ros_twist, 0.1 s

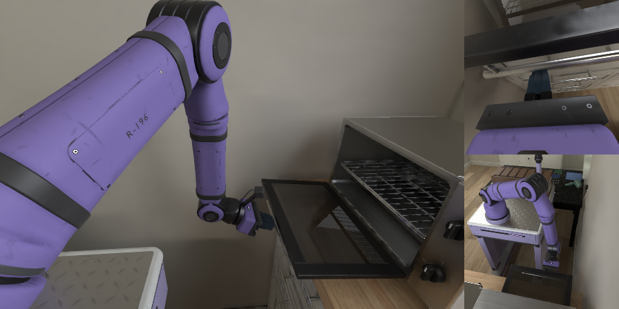R 630 405 885, 91 0 -41, 0 -100 0, 0. Camera 470 -91 1355, 8 90 -43, 100 -8 1

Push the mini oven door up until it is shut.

twist: {linear: {x: -0.005, y: -0.001, z: 0.026}, angular: {x: 0.00, y: 0.00, z: 0.00}}
gripper: {position: 0.001}
